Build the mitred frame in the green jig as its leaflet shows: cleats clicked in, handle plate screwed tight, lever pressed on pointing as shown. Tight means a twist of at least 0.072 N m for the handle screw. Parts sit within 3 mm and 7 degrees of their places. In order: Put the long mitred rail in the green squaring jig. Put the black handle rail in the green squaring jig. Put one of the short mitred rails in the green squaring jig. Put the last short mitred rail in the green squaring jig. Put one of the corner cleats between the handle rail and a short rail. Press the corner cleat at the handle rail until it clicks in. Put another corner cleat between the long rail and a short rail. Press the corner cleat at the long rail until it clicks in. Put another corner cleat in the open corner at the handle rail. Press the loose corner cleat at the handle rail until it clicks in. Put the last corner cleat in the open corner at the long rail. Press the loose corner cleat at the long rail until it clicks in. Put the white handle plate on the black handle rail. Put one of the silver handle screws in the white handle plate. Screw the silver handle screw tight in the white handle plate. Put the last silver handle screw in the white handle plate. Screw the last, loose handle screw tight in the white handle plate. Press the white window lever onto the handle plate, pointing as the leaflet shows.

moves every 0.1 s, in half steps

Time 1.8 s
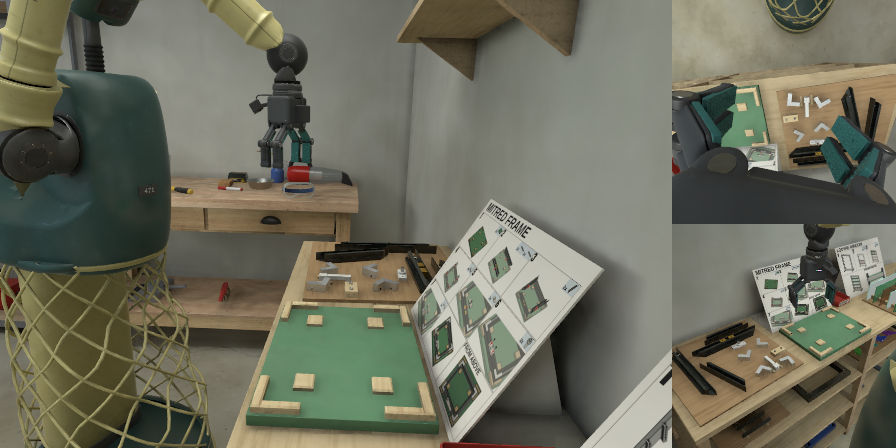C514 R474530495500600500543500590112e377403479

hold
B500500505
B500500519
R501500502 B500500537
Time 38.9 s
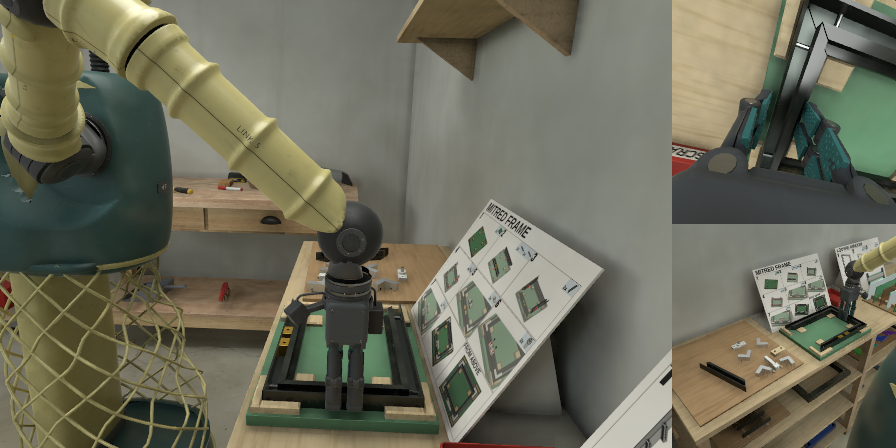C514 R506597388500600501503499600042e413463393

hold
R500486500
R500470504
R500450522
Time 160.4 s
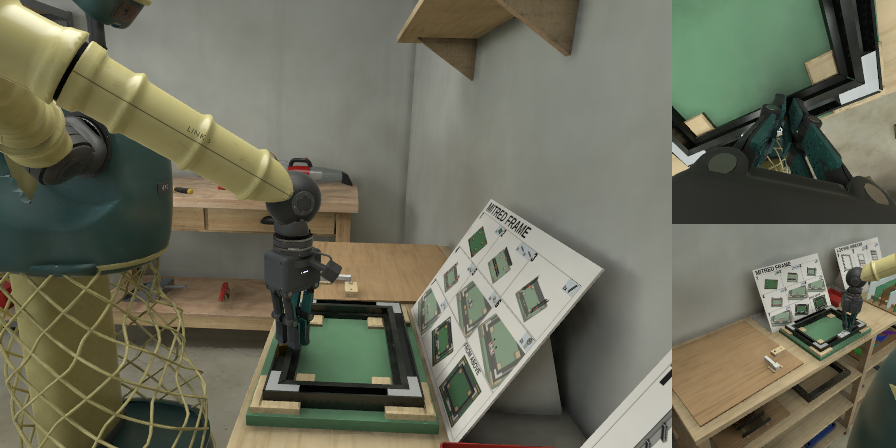C514 R485591416500600500431500427008e389473376

R492498495500568500497e494486504
R485498493500594500500e493480507
R484498495500602500500e493474511
R482498498498604500500e497468514
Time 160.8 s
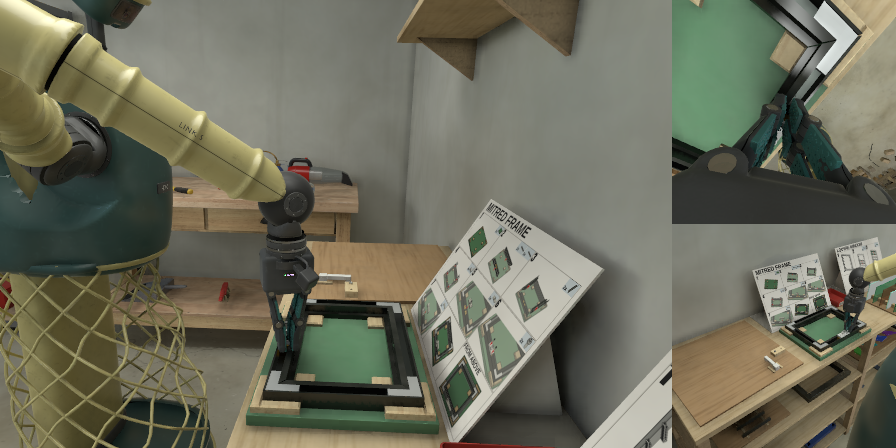C514 R482591415500600501402500482008e388469377

R482498502498602500500e502466518
R484498505500600500500e508462523
R487498509500598500500e510462527
R489498513500594502505e517460531
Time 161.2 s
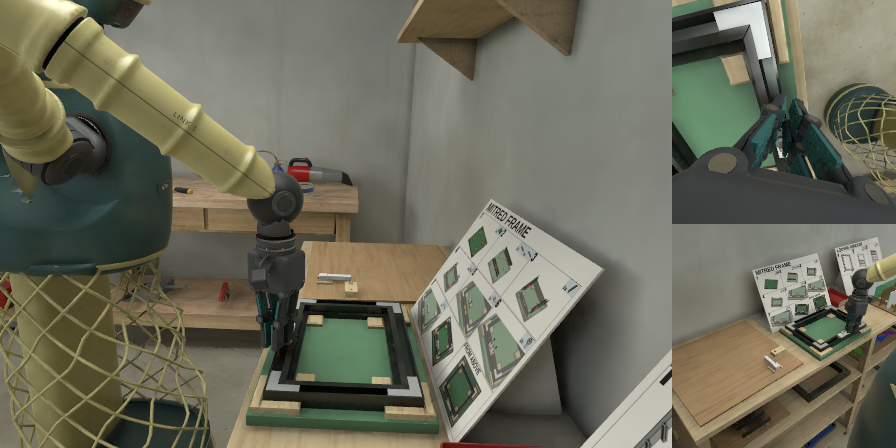C514 R478591415501600500417501556008e388461382

R495498510500560502500e512474521
R500498504500522502500
R500500500
R500500500500496500500
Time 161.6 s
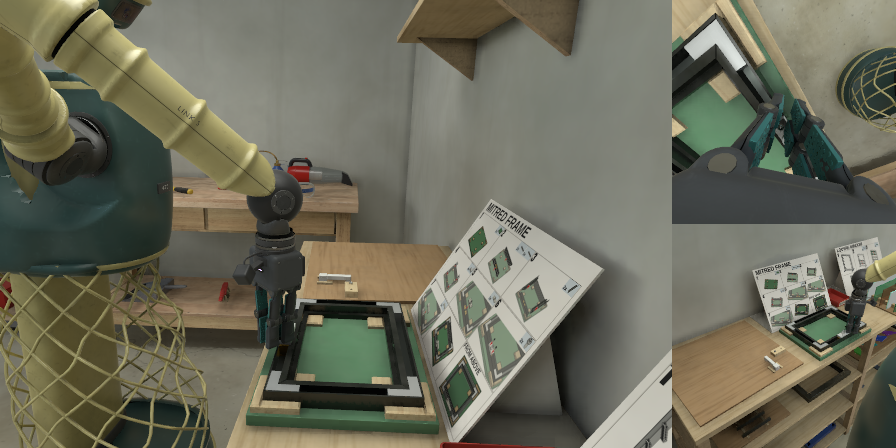C514 R478591417500600500436500576013e390458384

R506498497500460500500
R511498493500418500500e488536473
R513500493500400500500e487544469
R516502495500398500500e494540474
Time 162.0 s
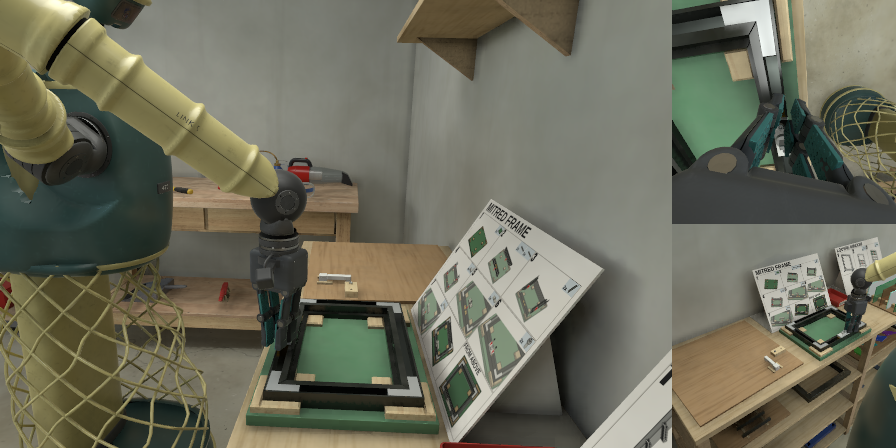C514 R479591416500600500410500544013e388464380

R518500498500396500500e498536480
R516498505500396500500e501532484
R515498507500396498500e501530486
R515502507500396500500e505526490
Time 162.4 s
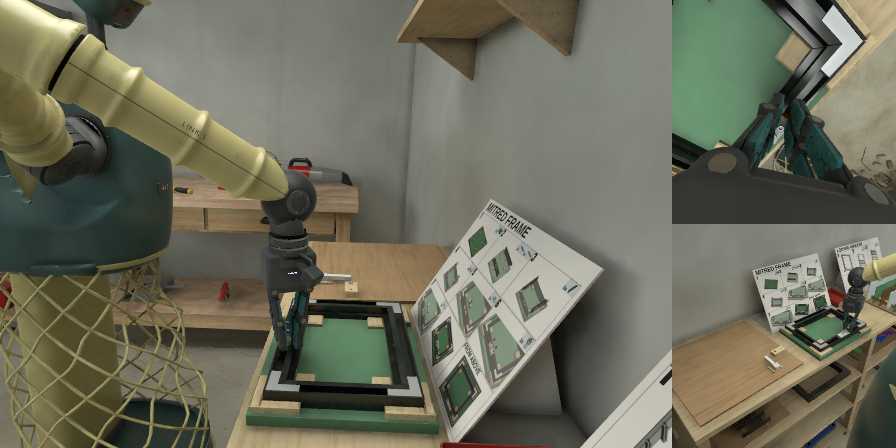C514 R483591415500600500406500467013e388471376

R511502507500420500494
R504500506500462500500
hold
hold
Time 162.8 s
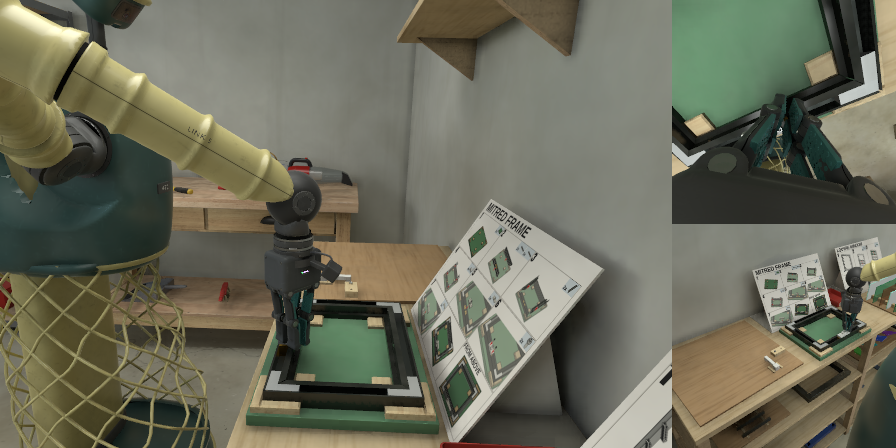C514 R485591416500600500431500428008e389473376

R496500498500524500500
R492500495500566500497e494488503
R485500493500594500500e492482505
R484500495500604500500e495474510
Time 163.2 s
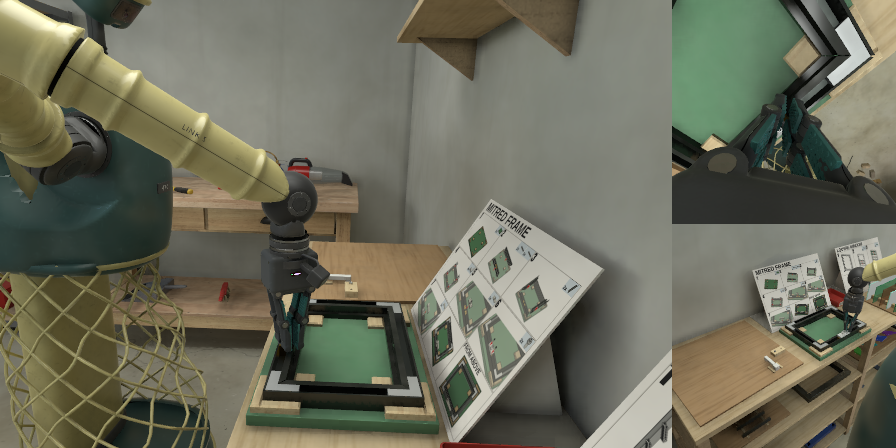C514 R483591415500600500407500463008e388471376

R482500500498604500500e497468514
R482500504498602500500e500466518
R484500505500600500500e506464522
R487500509500600502500e510462525
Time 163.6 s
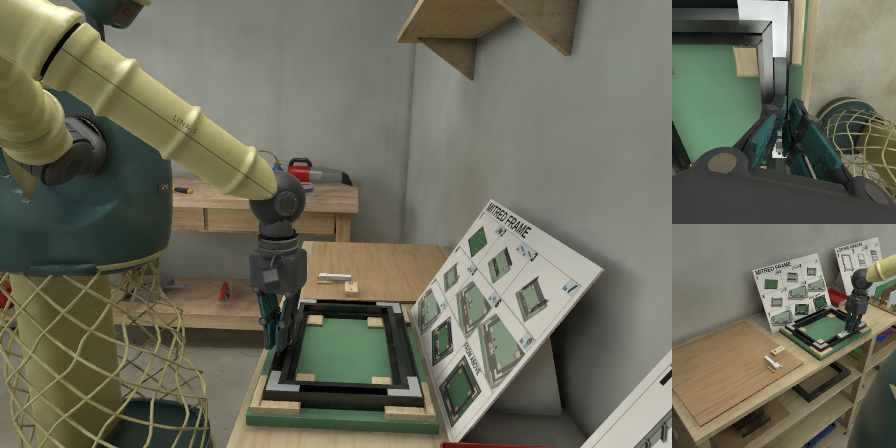C514 R479591415501600500408501540008e387464380

R489500511500594502506e515460529
R495500508500560502500e512474521
R498500504500522502500
hold
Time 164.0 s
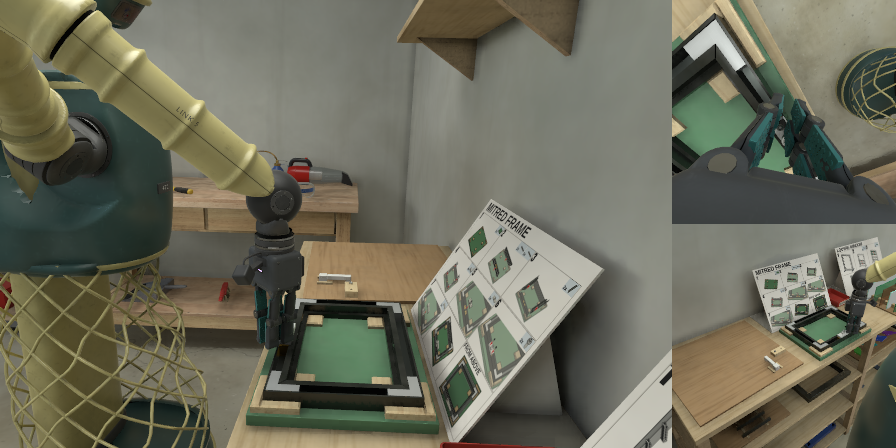C514 R478591417500600500435500576014e390458384

R500500500500494500500
R506500497500460500500
R511500493500420500500e490534475
R515500493500402500500e489542471
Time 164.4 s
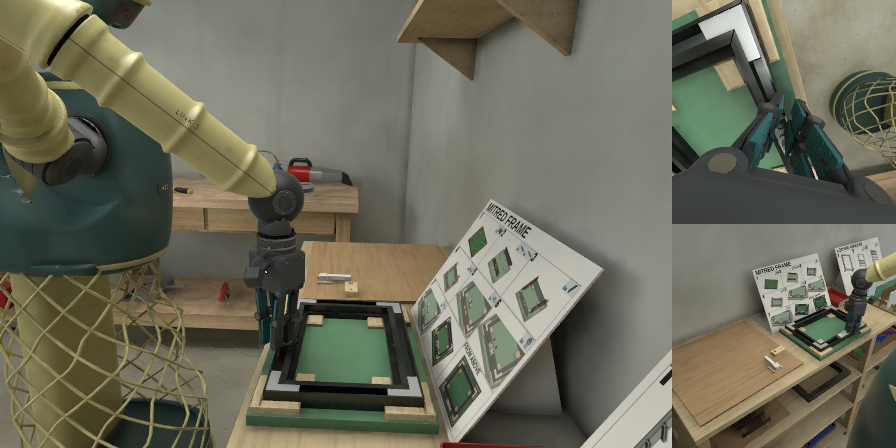C514 R479591416500600500415500553014e388462381

R515500493500400500500e494538476
R516498499500398500500e496534480
R516498505500398500500e501532484
R517500507500396498500e505528488
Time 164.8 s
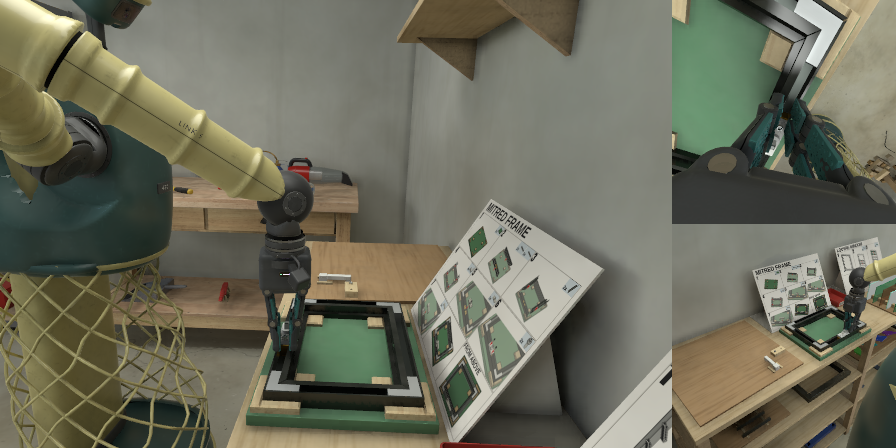C514 R482591415499600500402500478014e388470377

R515502509500396498500e505526490
R511502509500416500493e505520494
R504500506500458500500
hold
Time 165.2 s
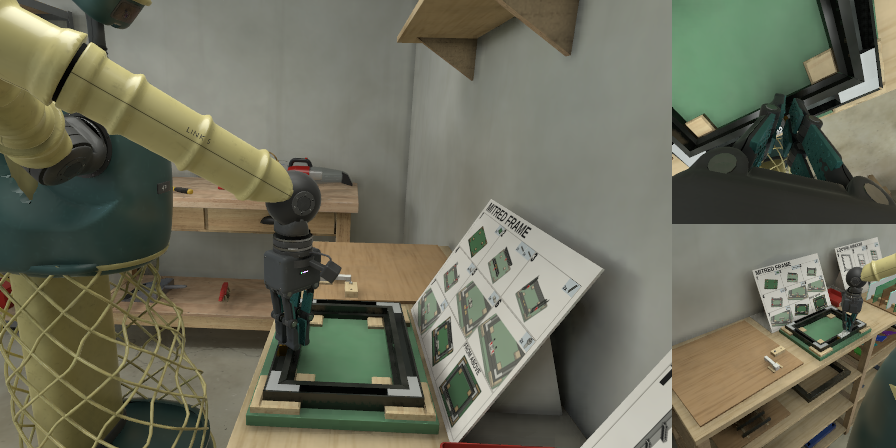C514 R485591416500600500431500428008e389474375

hold
R496500498500520500500
R492500495500562500497
R487500493500592500500e495480506
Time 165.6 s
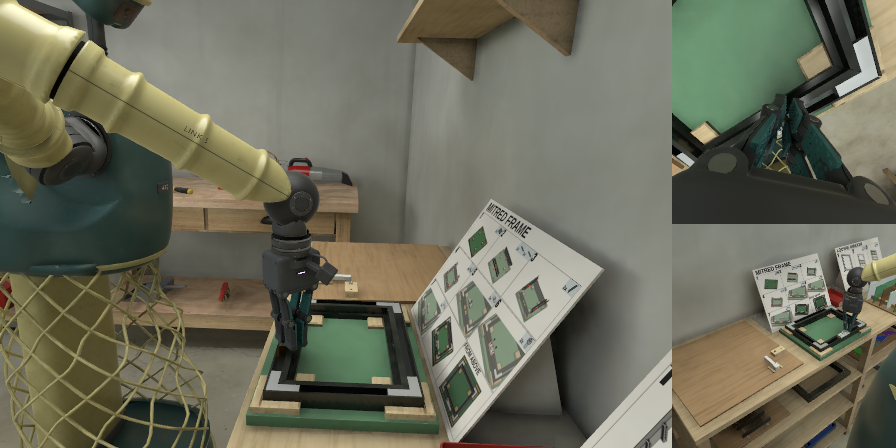C514 R484591416500600500417500445008e388472376

R484500495498602500500e495478508
R484500497498604500500e497472512
R484500501500602500500e501468516
R484500503500600500500e506464522
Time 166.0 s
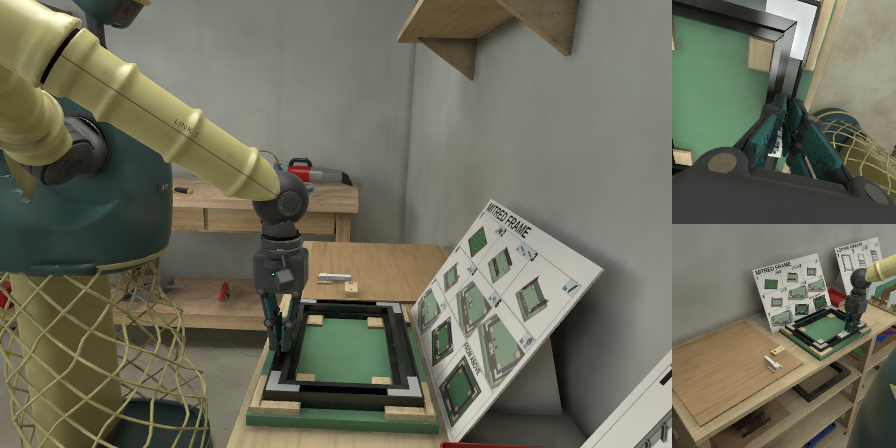C514 R480591415501600500402501520008e387467378

R487500507500598502500e510462525
R489500509500598502500e515462529
R493500509500566502500e512472521
R498500504500526500500e507490509
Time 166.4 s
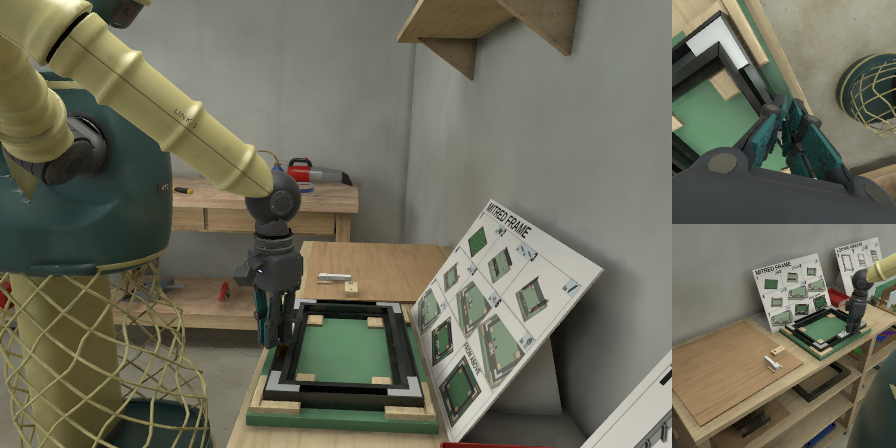C514 R477591416500600500434500575008e389459383

hold
hold
R502500500500498500506
hold
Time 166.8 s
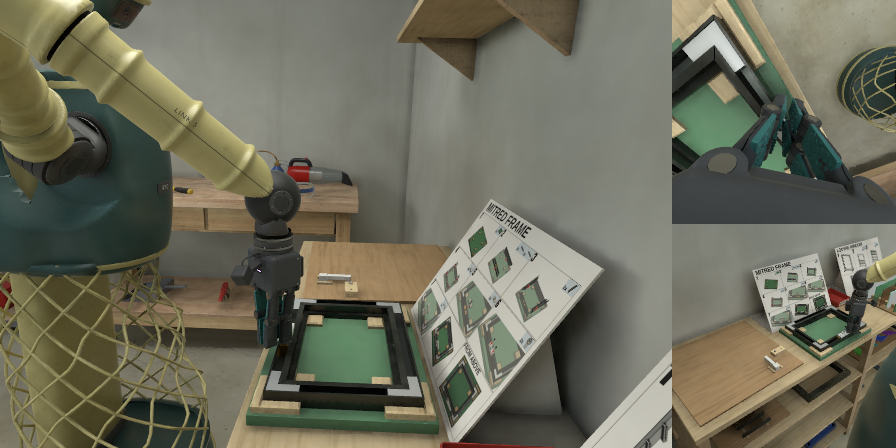C514 R477591416500600500436500577009e389459383

hold
hold
R500500502498496500500
R504500498498466500500
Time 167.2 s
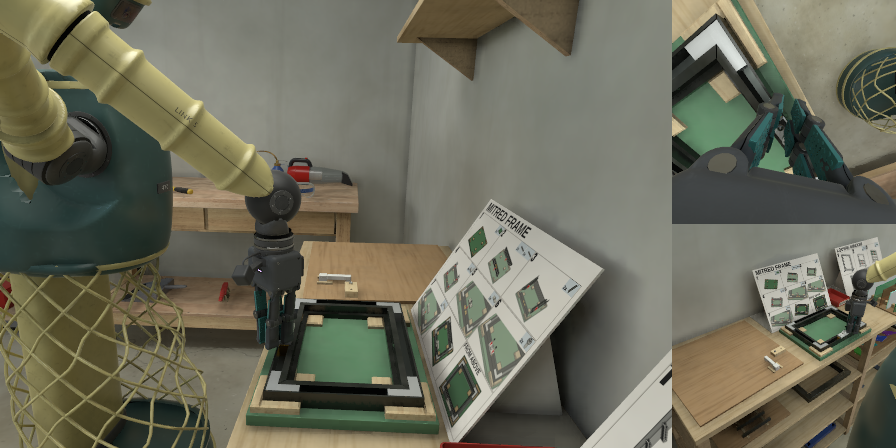C514 R478591416500600500432501573014e389459383

R510500495500426502500e492534477
R513500493500406502500e489544471
R515500493500400500500e492538477
R516498499500398500500e496534480
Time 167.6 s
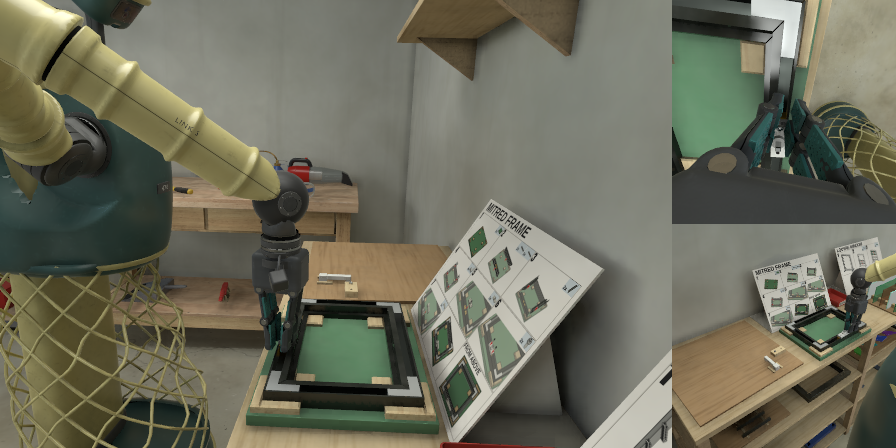C514 R481591415500600500401500512014e388466378

R516498505500398500500e501532484
R517500507500396500500e505528488
R515502507500398500500e505526490
R513502509500408498493e503520492
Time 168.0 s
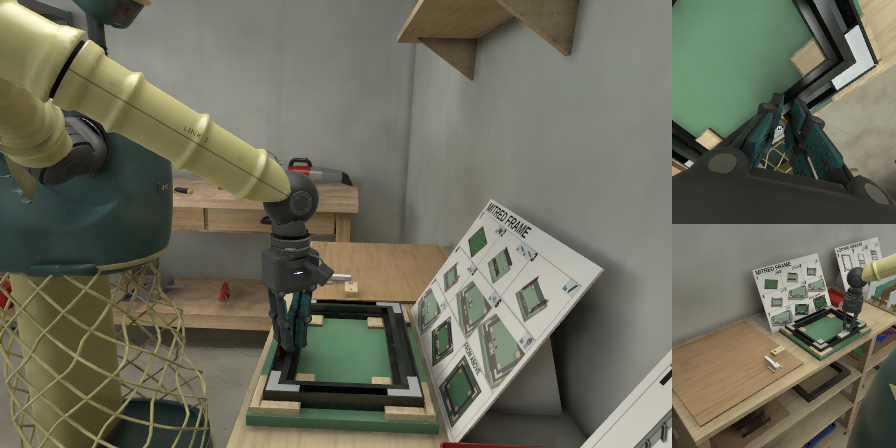C514 R484591416499600500416499446014e388473376

R507500507500448500500
R500500504500484500500
hold
R498500500500514500500
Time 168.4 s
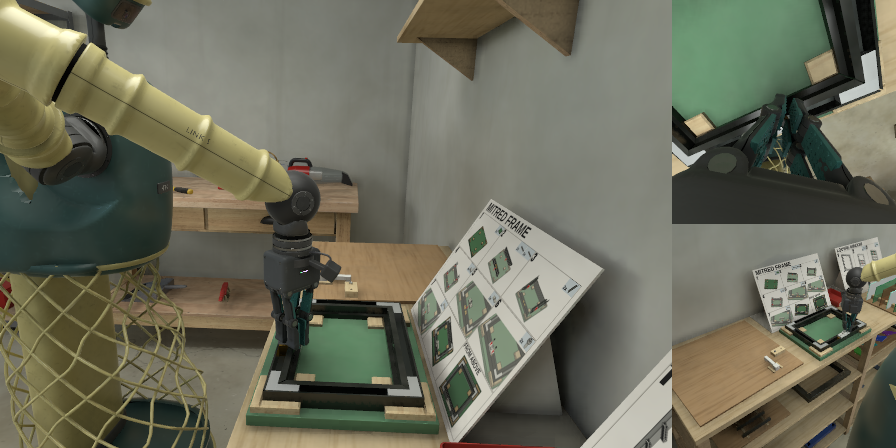C514 R485591416500600500431500428008e389474375

R494500495500554500497
R489500493500588500504e492482505
R485500493500602500500e493480507
R484500497500602500500e495474510
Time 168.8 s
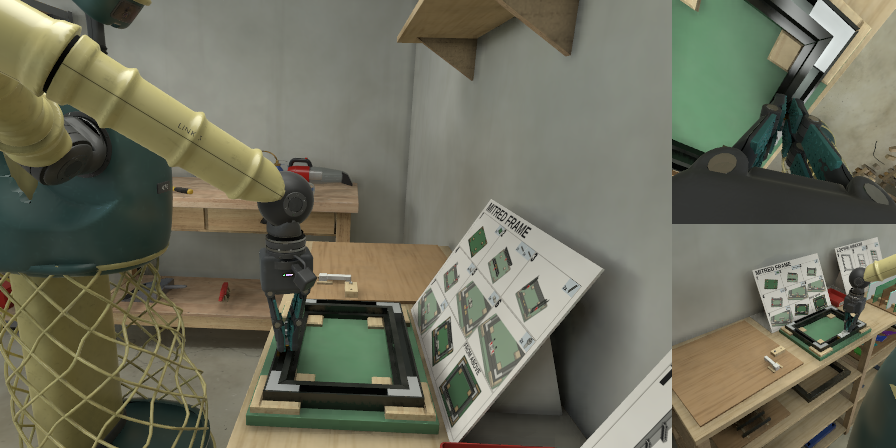C514 R482591415500600501401500486008e387471376

R484500499498602500500e499468516
R484500503498600500500e504466520
R487500507500600502500e510462523
R487500511500598502514e514460527
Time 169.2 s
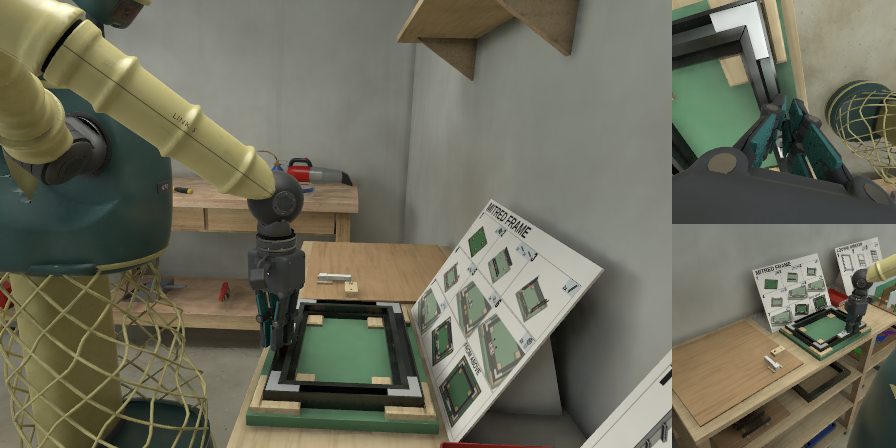C514 R478591416500600500420500559008e388463380

R493500509500572502505e512470523
R498500504500532500500e507488511
R502502500500482500500
R507500493500432502500e492528481
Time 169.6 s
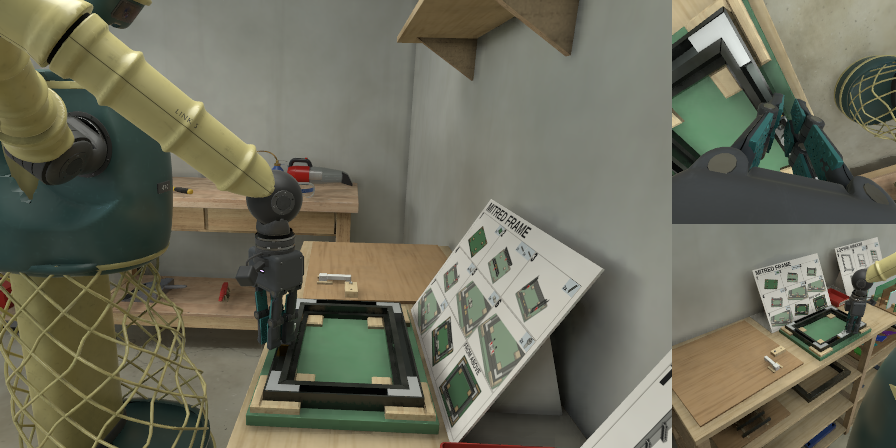C514 R478591416500600500425500566013e389460382

R513500491500406500500e490540473
R516500495500400500500e492540475
R516498499500400500500e496534480
R516500501500398500500e501532484
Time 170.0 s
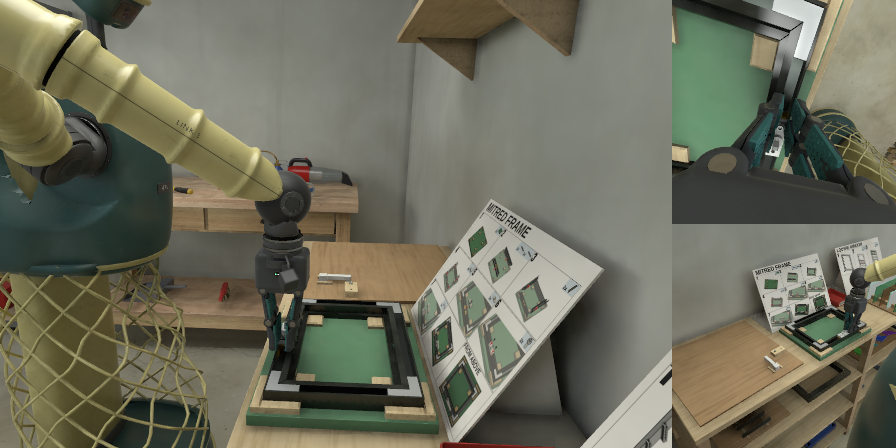C514 R482591415500600500400500496013e387468377

R516500505500398500500e505528488
R515500507500398500500e505526490
R513500509500404498494e503522492
R507500507500440498500e504510498
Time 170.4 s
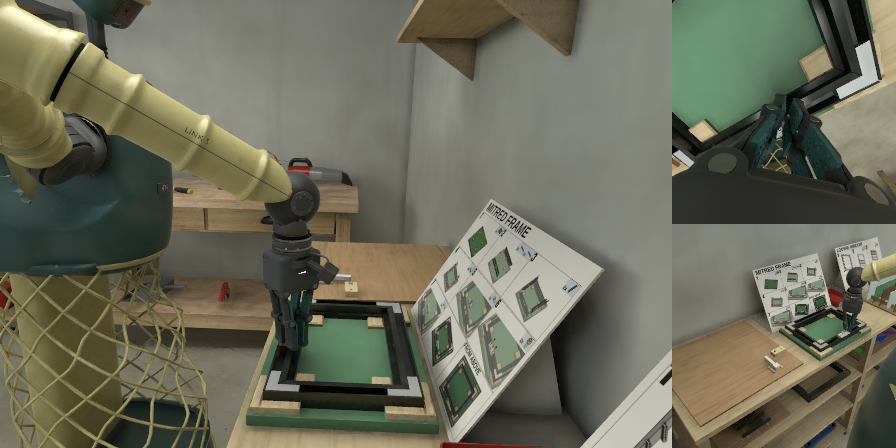C514 R485591416500600500428500431008e388474375

R502500504500480500500e502504498
R500500502500496500497
R498500500500508500500
R494500497500546500500
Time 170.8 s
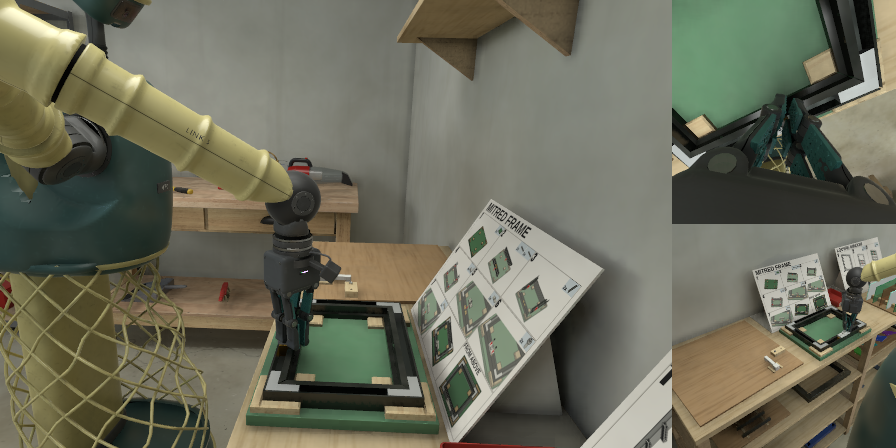C514 R485591416500600500429500429008e389474375

R487500493500584500500e492484505
R483500493500600500500e491480507
R482500498500602500500e495472512
R482500502498604500500e499470514
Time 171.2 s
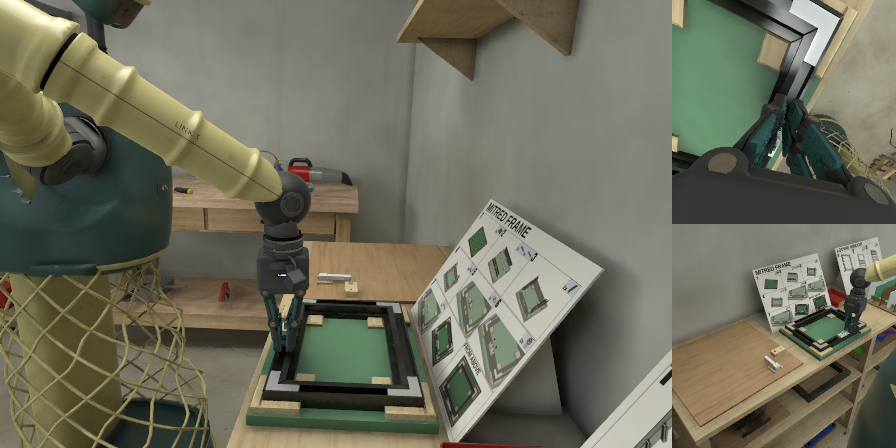C514 R481591415500600500400500502008e387470376

R484500503498602502500e504468518
R485500507500600502500e508464521
R487500511500598500500e510460527
R491500511500580500506e512466525
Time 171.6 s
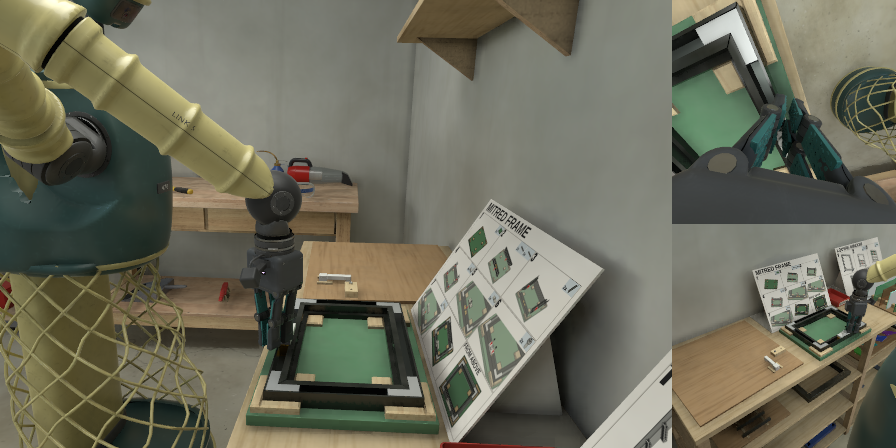C514 R478591416501600500428501569008e388462381

R497500506500542502500e509484513
R500500502
hold
R502500500500480500500
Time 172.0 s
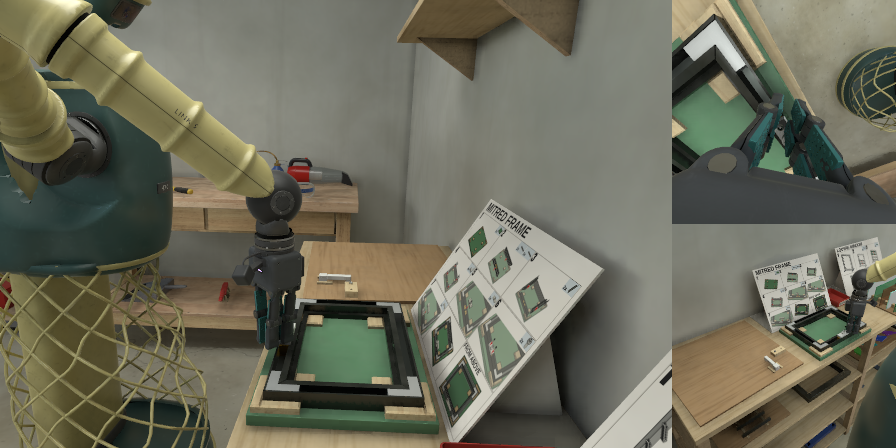C514 R478591416500600500436500577014e389460383

R508498495500440500500e492524483
R513498493500410500500e490538475
R515500493500402500500e492538477
R516500497500402500500e496534480
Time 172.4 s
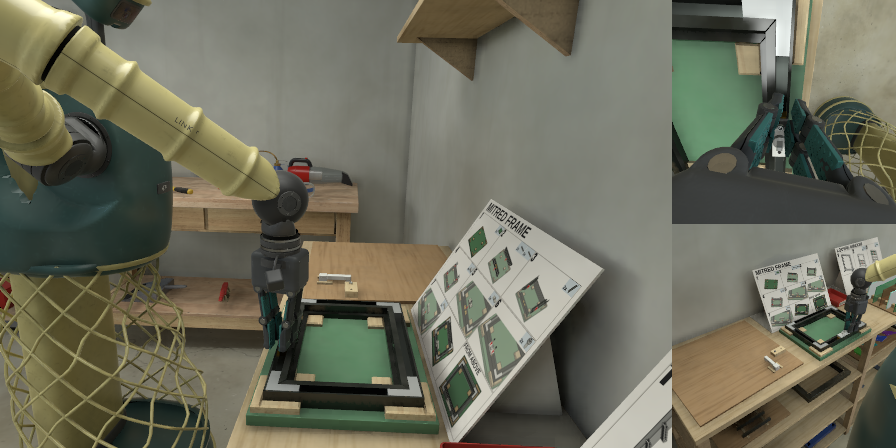C514 R480591415500600500402499519014e387466378

R514498501500400498500e499530484
R514498505500400498500e496538480
R515500507500400500500e500542480
R517504507500400500486e507534487
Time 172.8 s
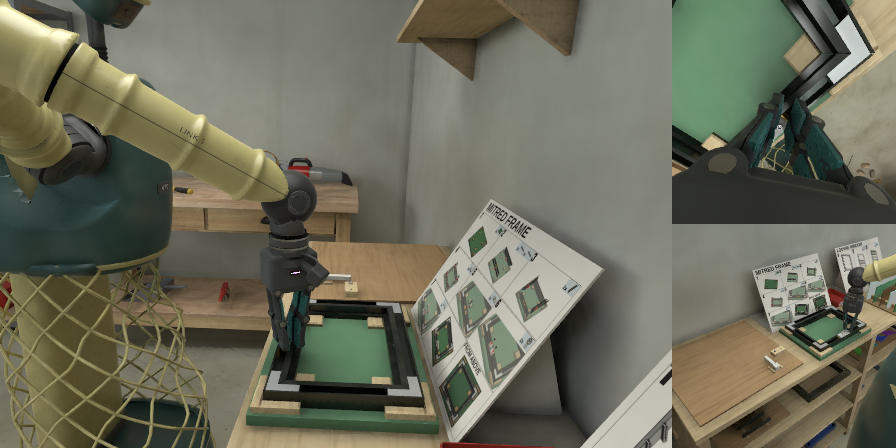C514 R483591416500600500411500454014e387474374

R511504507500426500500
hold
R500500502500494498500
R498500502500502498500
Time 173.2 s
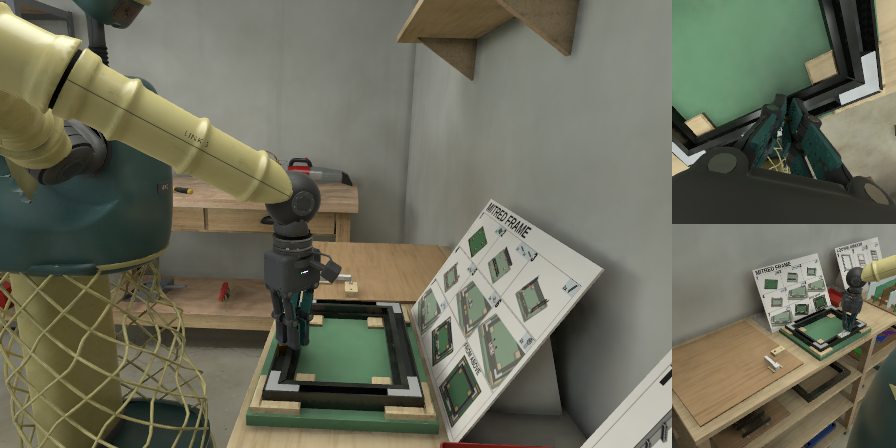C514 R485591416500600500431500428007e388477374

R496500498500532500500e508464519
R490500495500574500500
R485500493498600500500
R482500496498606502500
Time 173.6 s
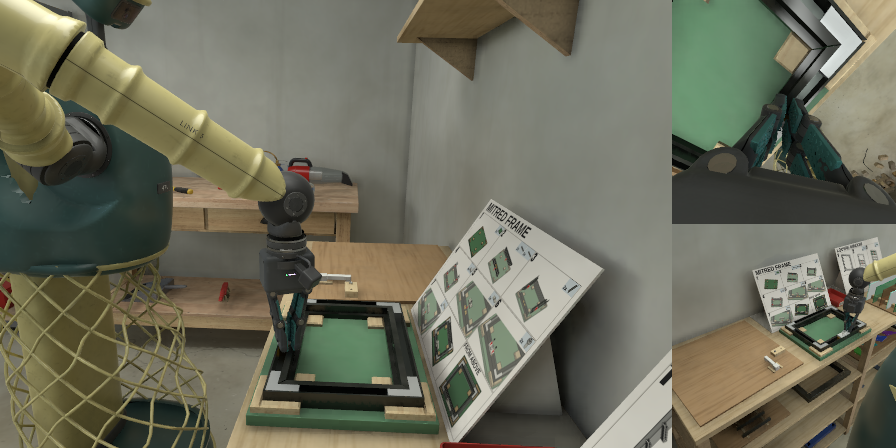C514 R482591415500600500403500477007e388469377

R482500500500604502500e504464520
R482500504500602500500e504466520
R483500508500604500500e510460527
R485500511500604502500e515456533
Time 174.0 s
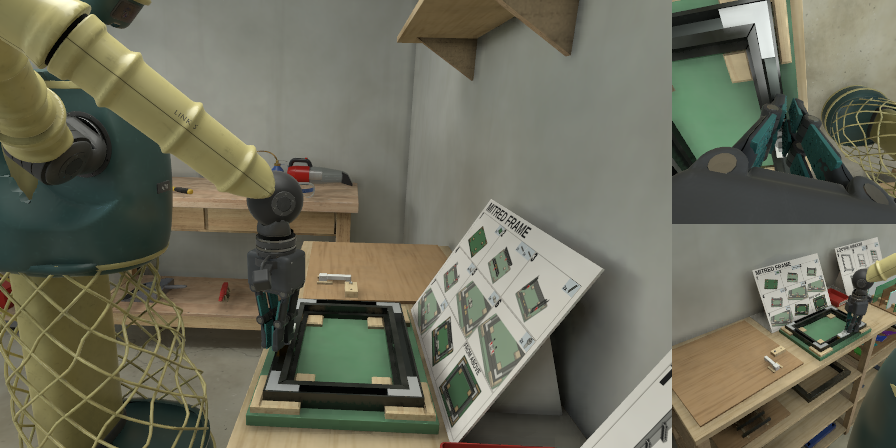C514 R478591415501600500416501554007e389460382

R491500511500588502500e517464531
R497500506500546502500
hold
hold
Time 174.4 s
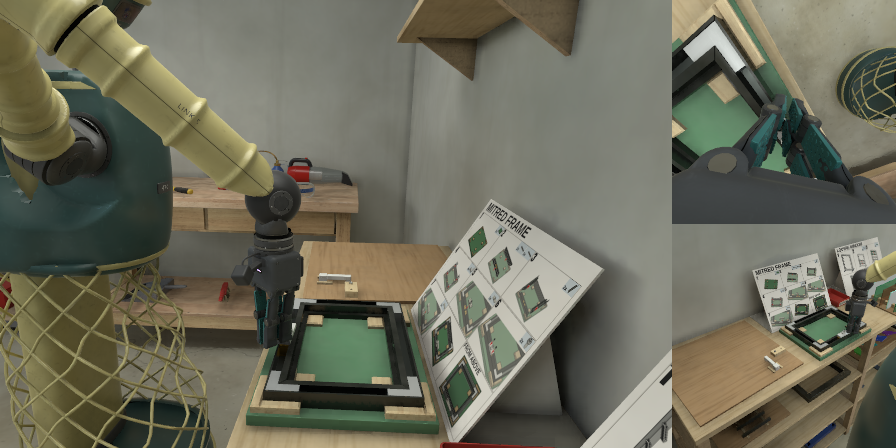C514 R477591416500600500436500576007e391455386

R500500500500500500500
hold
hold
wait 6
R500500500500500500514
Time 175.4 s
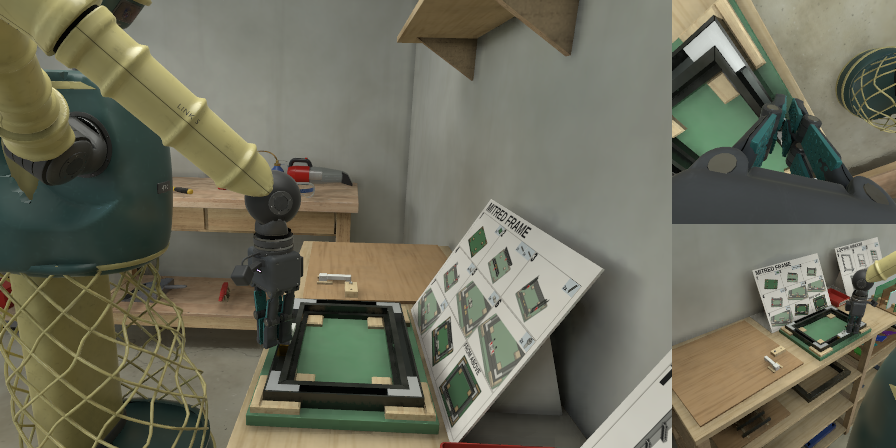C514 R477591416500600500435500576008e391456386

R500500500500500500506
hold
hold
hold
R500500502
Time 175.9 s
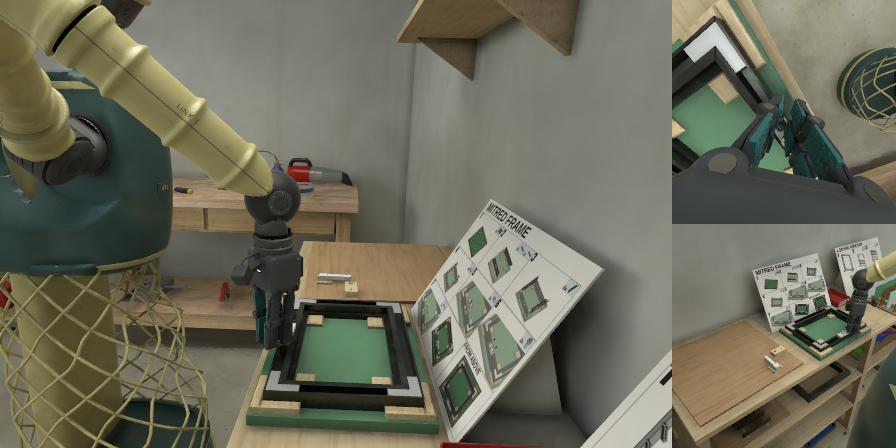C514 R477591416500600500435500576014e391456386

R502500500500480500500
R510500497500438500500
R516500495500408500500e491542471
R518500494500398500500e489544469
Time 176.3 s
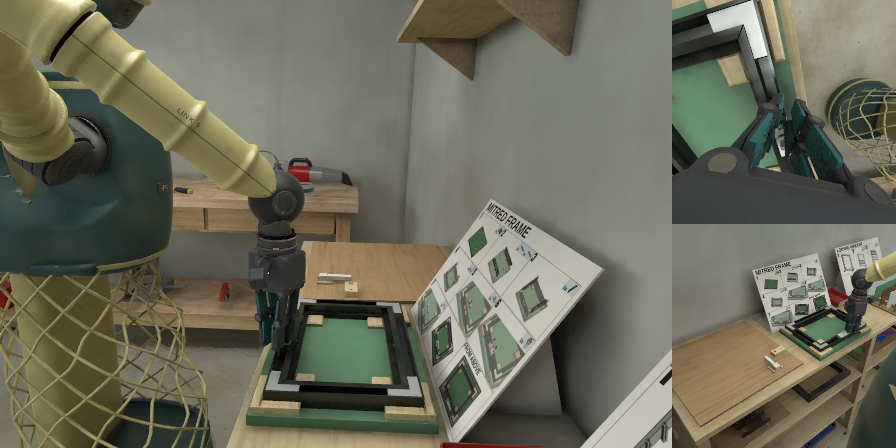C514 R479591416500600500410500545014e389461382

R518500496500396500500e496542474
R516500501498396498500e498536480
R516500505500396498500e501532484
R515500507500396500500e503532486
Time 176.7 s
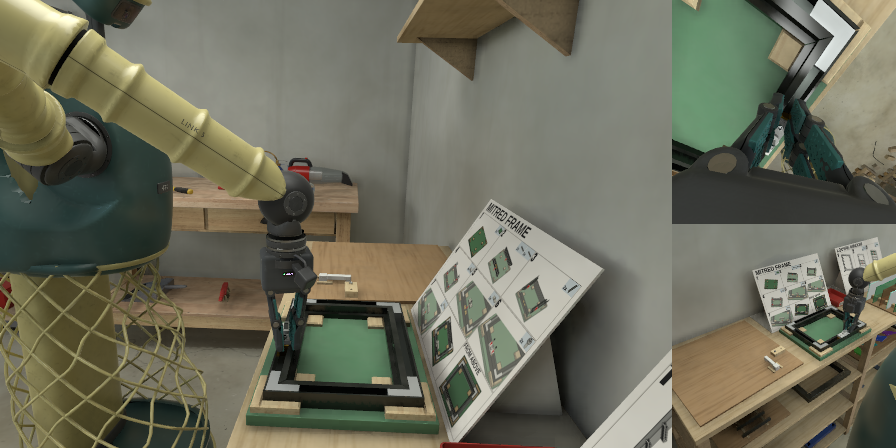C514 R483591415500600500406500467014e389469378

R515502509500402500486e507528489
R509502507500440500500
R502502504500482500500
hold
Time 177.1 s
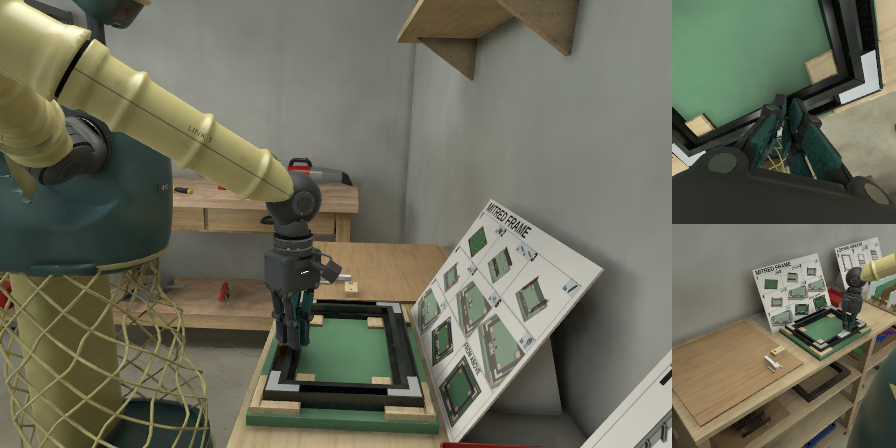C514 R485591416499600500430500428008e390472376

R498502500500508498500
R494502497500544498500
R487502493500584500500e495480508
R483500493500602500500e495476510
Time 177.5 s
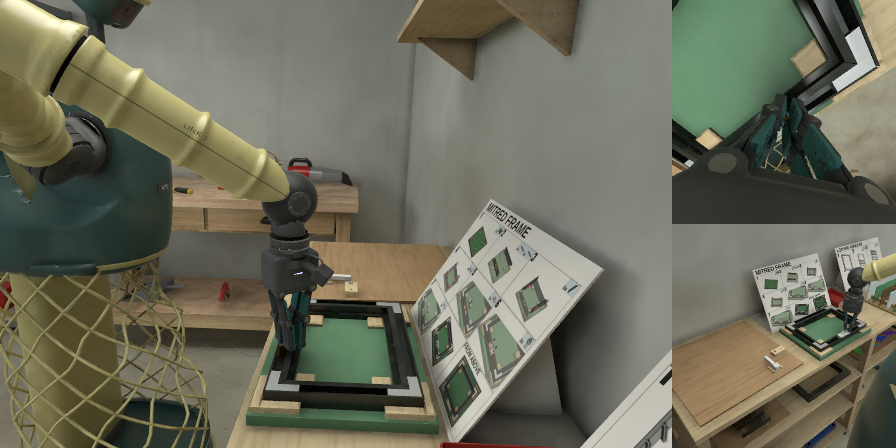C514 R484591415500600500411500454007e389470377

R482500498500606502500e499470514
R482500500498606502500e504464520
R482500504498606500500e506462524
R485502507500604500500e513458529
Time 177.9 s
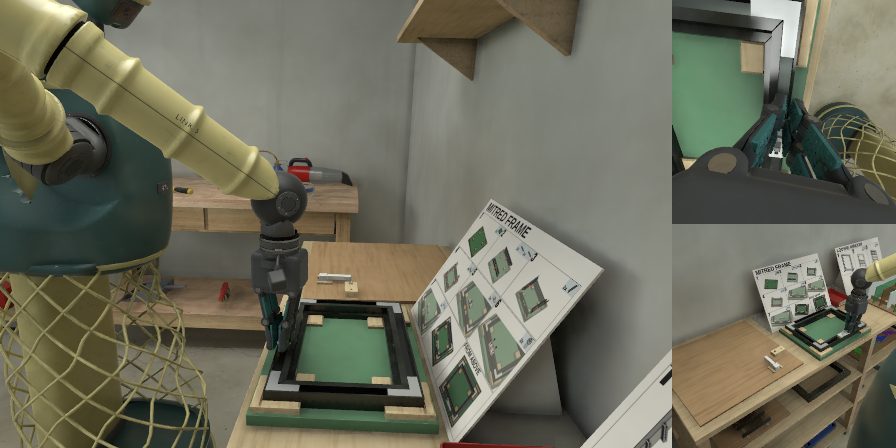C514 R480591415501600500405501532007e388463380

R487502511500604502515e519454535
R491502511500576502506
R497502506500534502500
hold
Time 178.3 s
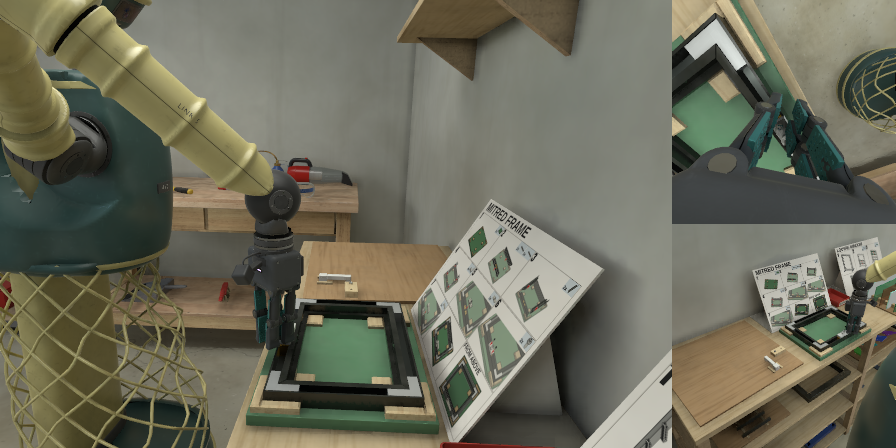C514 R477591417501600500435501576018e391456386

hold
R506502497500472500500
R511500493500430500500e490534475
R513498491500402500500e487544469
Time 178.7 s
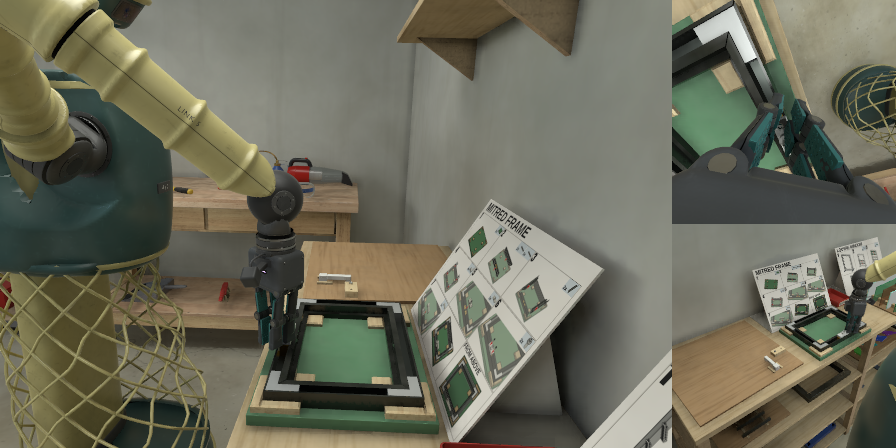C514 R478591416500600500424500565014e390459383

R515498493498396500500e492542473
R516500499498396500500e496540476
R516498503500396500500e498536480
R516500505500398500500e501530484
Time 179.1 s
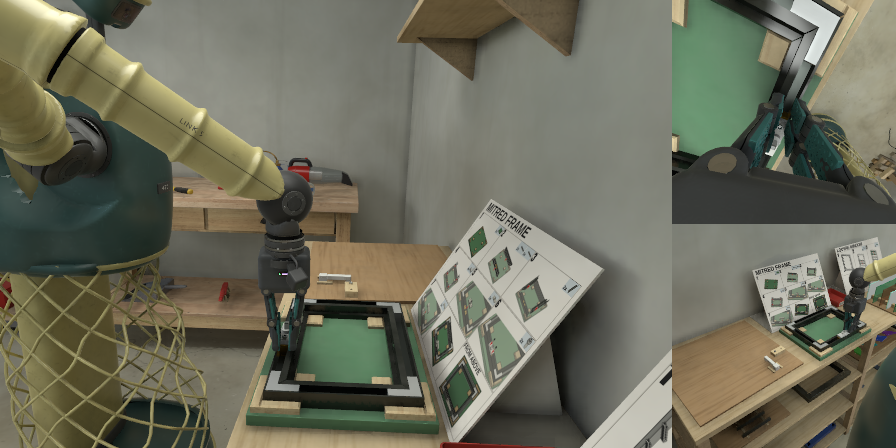C514 R482591415500600500400500491014e388468378

R517502507500398500500e505528488
R513504509500408500486e505524492
R507502507500450500500
R500502504500484500500
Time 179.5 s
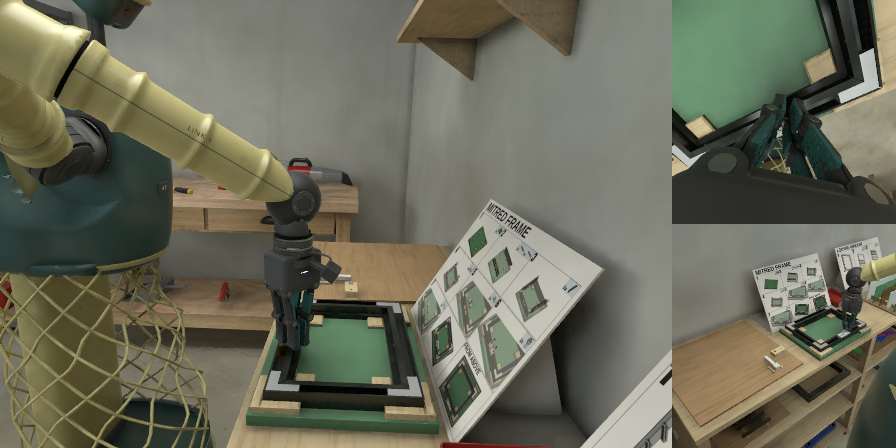C514 R485591416499600500430500428008e390473376

hold
R496502500500514500500
R492502495500554500500
R487502493500590498500e493480507
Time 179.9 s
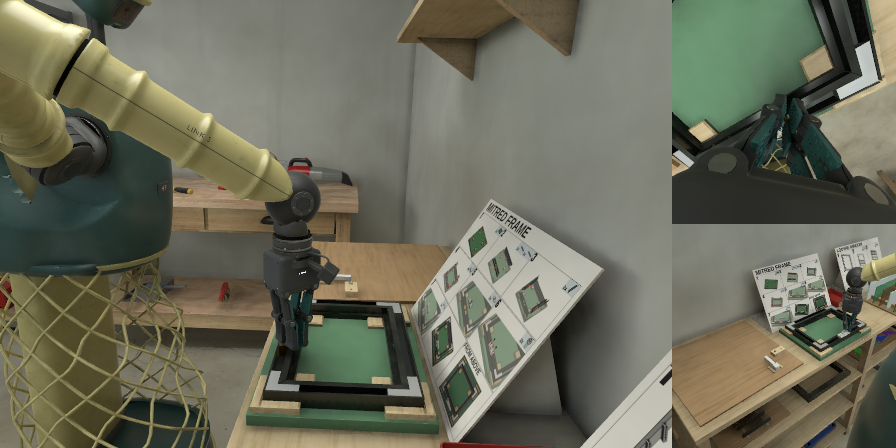C514 R484591416500600500419500441007e389471377

R484502495500604500500e495476508
R482502498500606500500e499470514
R482502502500604502500e502464520
R482502506498602502500e506464524
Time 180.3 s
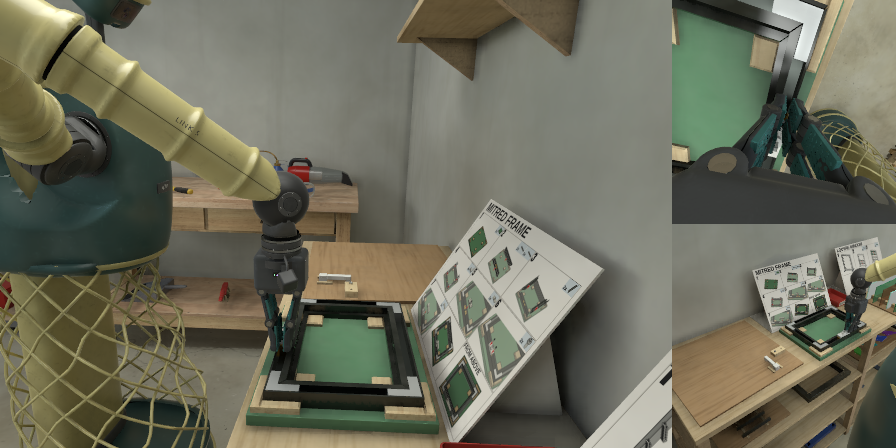C514 R480591415501600500401501514008e388465379

R485502509498604502500e512460527
R487502511500602502500e519456533
R493502511500574502500e514468525
R499502506500530500500e507488511
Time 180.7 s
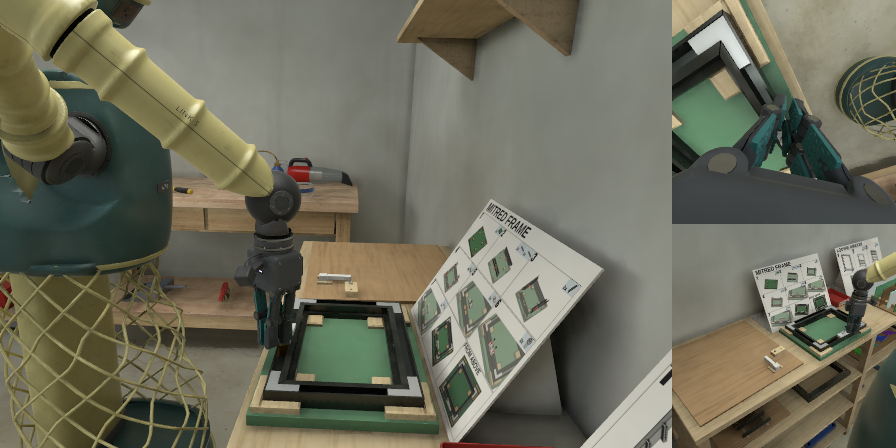C514 R477591416500600500430500572007e390457385

R500502502500508500500
hold
R500500502500500500500
hold
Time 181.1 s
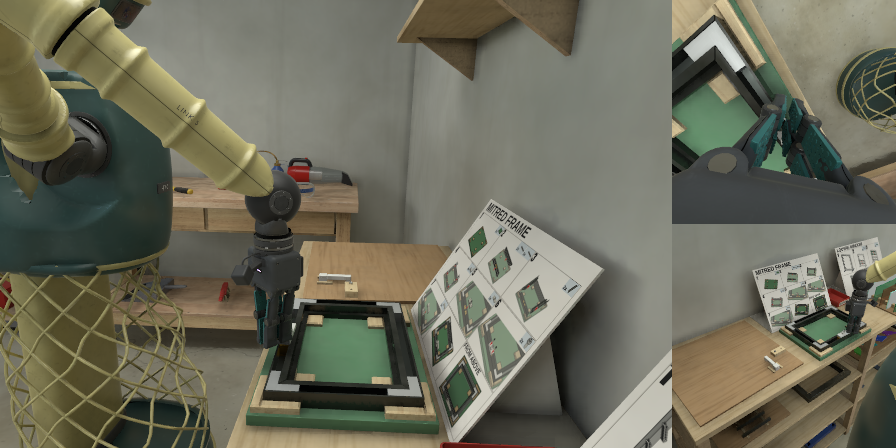C514 R477591416500600500435500576007e390457385

hold
hold
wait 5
R500500502500500500514
R500500502500500500506
